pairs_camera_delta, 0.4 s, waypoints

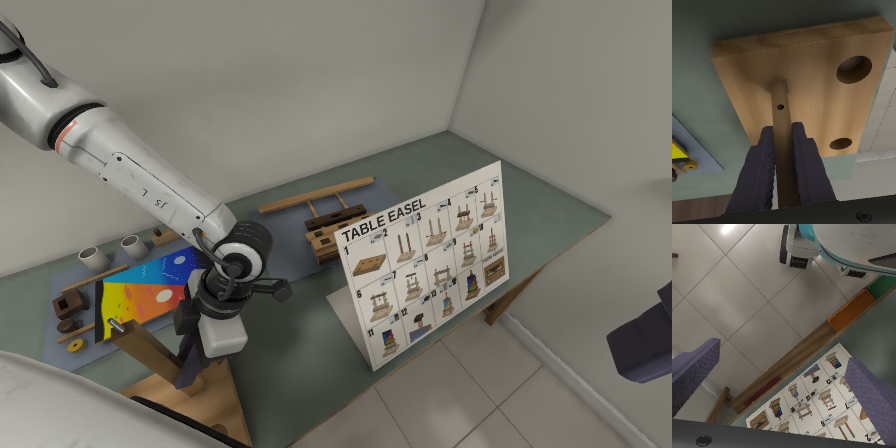R 223 83 127, 0 71 71, -94 -24 24, 128. L -242 235 439, -50 78 37, 51 61 -61, 17. Base. Head 20 45. Camera 1370, 0 -71 -71

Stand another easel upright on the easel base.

R: position x=+0 y=+0 z=+0 | L: position x=+0 y=+0 z=+0 rotation rx=+0.1 ry=+0.1 rz=+0.0 grip=+15 | base forward=+0 left=+0 turn_left=+0.0
